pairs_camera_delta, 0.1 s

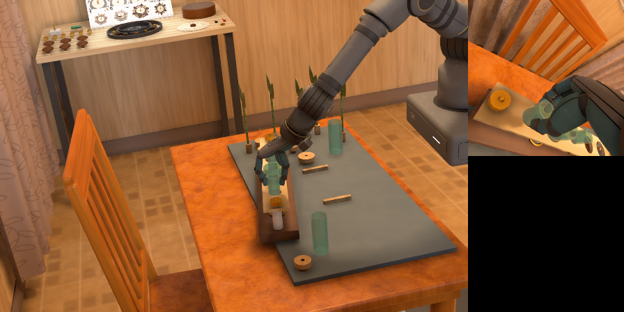R 90 56 1515, 11 89 43, -95 -4 32, 22, tips 13 21 105, 18 57 105, 3 55 105. Base. Camera 845, -11 -89 -43

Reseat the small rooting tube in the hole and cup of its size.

position x=+2 y=+3 z=+1 grip=-15 thumb thumb_x=+1 thumb_y=+9 thumb_z=-2 index index_x=+0 index_y=-6 index_z=-2 middle middle_x=+0 middle_y=-3 middle_z=-1 | base forward=+0 left=+0 turn_left=+0.0
